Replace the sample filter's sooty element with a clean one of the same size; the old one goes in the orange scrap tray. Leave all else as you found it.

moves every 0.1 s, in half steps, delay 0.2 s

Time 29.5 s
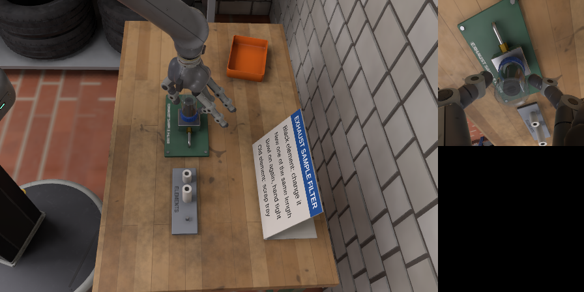C557 R492715428501600500587499451058t500458675i530624657m500539678r470625657e421581404

R499500499500602500500
R499500499499602499500
R499500501499602499500
R499500501500602500500
R500500500500602500500
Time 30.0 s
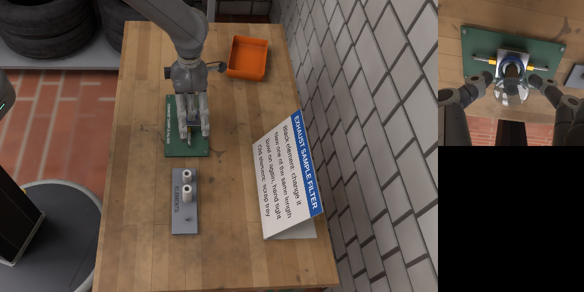C557 R492715428501600499507499400058t500458675i530624657m500539678r470625657e417582414

R501500499500602500500
R500500500500600500500
R500500500500600500500
R500500500499598501500
R500500500499582501500
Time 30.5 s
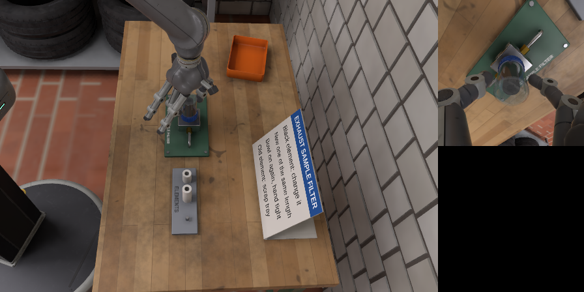C557 R492715428500600500420499440058t500458675i530624657m500539678r470625657e413586425

R499500501499558499500
R499500499499530499500
R499500499500508500500
hold
hold
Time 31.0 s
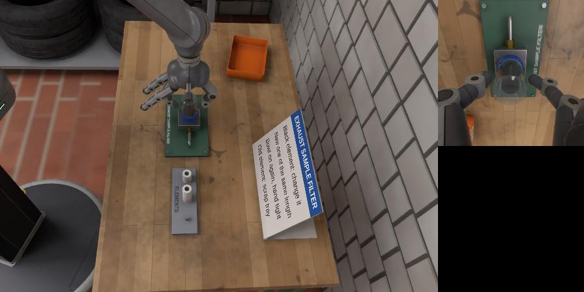C557 R492715428499600499400499502058t500458675i530624657m500539678r470625657e410591433

Rt500503500m500496500
R500500500500498500500t500511500m500488500
R500500500500496500500
R501498499500494500500t500511500m500489500
R501496499500482500500t500503499m500494498
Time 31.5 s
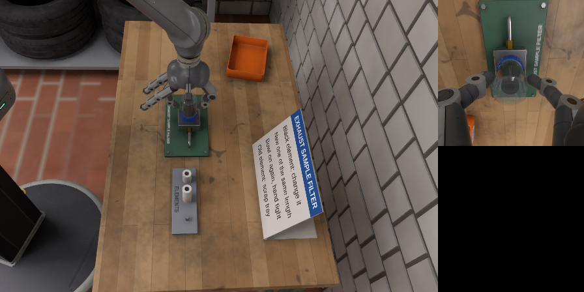C557 R492715428499600500400499502050t500461675i530624657m500535678r470625657e410591433

R500494500500466500500t500513496i500494505m500477492r500494505
R499494499500436500500t500523491i500493506m500462483r500493506
R500496500500408500500t500527490i500492506m500458480r500492506
R500494500500398500500t500528490i500492506m500457480r500492506
R500494500501396499500i500492506r500492506
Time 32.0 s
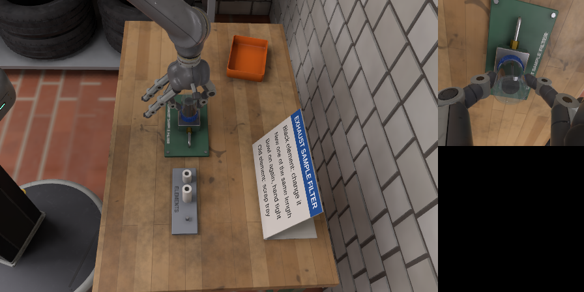C557 R492715428499600499404499472039t500467675i530620661m500529678r470620660e411589429

R501496501501396499500i500492505r500492505
R501494501500398500500i500492505r500492505
R501494501500398500500i500492505r500492505
R501494501503396500500i500492505r500492505
R501494501503396500500i500492505r500492505
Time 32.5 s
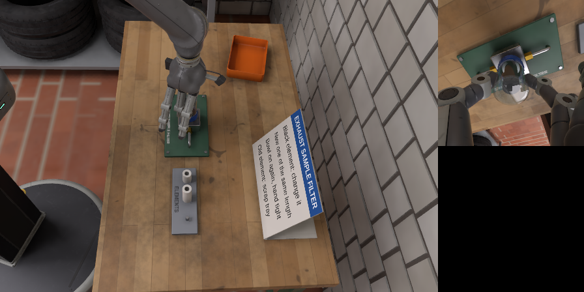C557 R492715428500600498471498404038t500468675i530608669m500530678r470608669e415584419

R503496503500398500500i500493504r500493504
R501494504500398500500
R501494504501396501500
R501496504501396501500
R500496506503396500500
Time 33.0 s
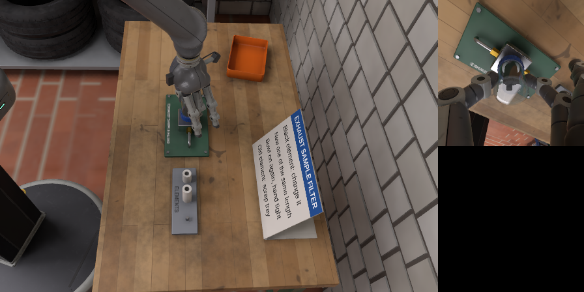C557 R492715427501600499565498424038t500468675i530597676m500530678r470598675e419581408

R500496506503396500500
R499496507501398501500
R499496507501398501500
R497496506501396501500
R497496506500396500500
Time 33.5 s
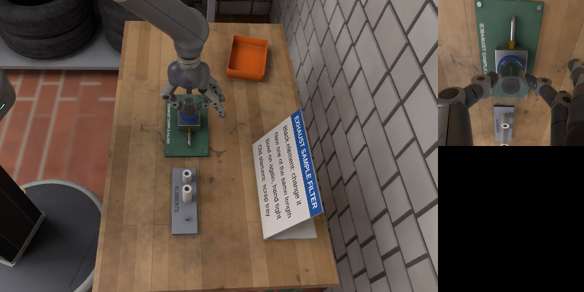C557 R492715427501600500599499514038t500468675i530597676m500530678r470597676e423581398

R497496506500396500500
R496496504500396503500
R496498504500398503500
R494498503500398500500
R494498503500396500500
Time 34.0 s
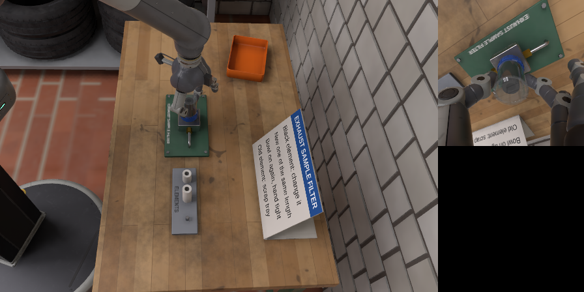C557 R492714427500600501541499591038t500468675i530597676m500529678r470597676e427582388

R494498503499396501500
R494498503499398501500
R496498501499398501500
R494498500500396500500
R496498499500396500500
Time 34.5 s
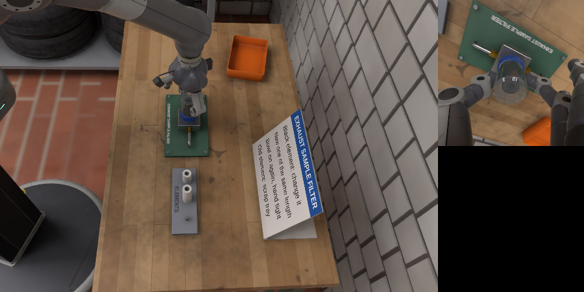C557 R492714428500600500446499584038t500468675i530597676m500529678r470597676e430585380

R496498499500400500500
R497498500500418500500
R499496499500442500500
R500494500500468500500
R500492500
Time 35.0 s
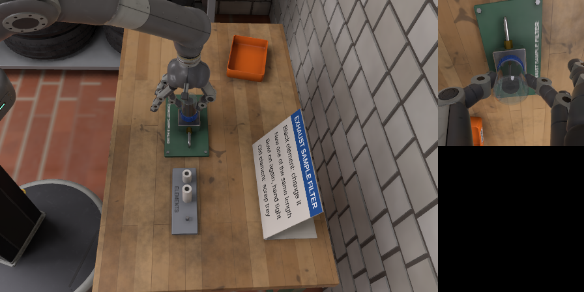C557 R492714428499600500400499506038t500468675i530597676m500529678r470597676e433588373

hold
hold
R500498500
hold
hold
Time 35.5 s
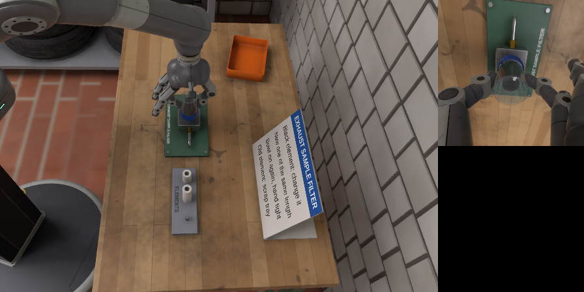C557 R492713428499600500400499492038t500468675i530597676m500529678r470597676e433588372

hold
R499474499500504500500
R499442499500510500500
R499412499500520500500
R494402497499526501500
R477428497499522501500
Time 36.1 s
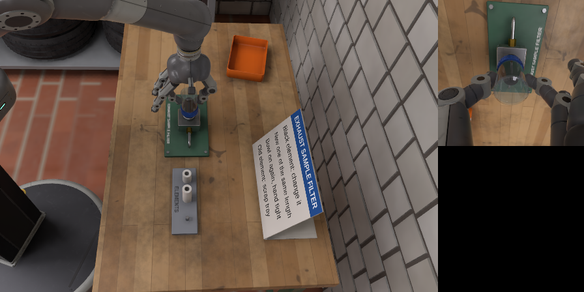C557 R492707428499600500400499496038t500468675i530597676m500529678r470597676e430584371

R453468499500516500500
R425512496
R405542493
R400562493
R408572496
